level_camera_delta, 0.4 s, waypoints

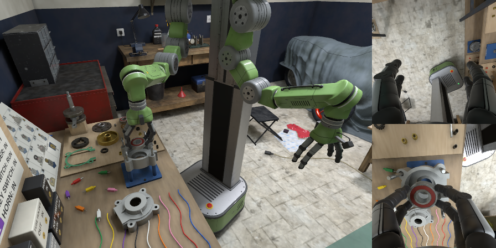R -172 493 681, 1 100 1, 93 -1 36, 49, tips 18 -56 148, 18 9 147, -18 9 147, -18 -55 146. L 470 519 593, 0 100 0, -98 0 -20, 126, tips 18 74 147, 18 -74 147, -18 -74 147, -18 74 147. Base. Camera 645, 0 52 85, 100 1 0

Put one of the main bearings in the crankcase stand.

R500509500499496500486t500503500i500494498m500496498r500508501 L500500500 B500500500
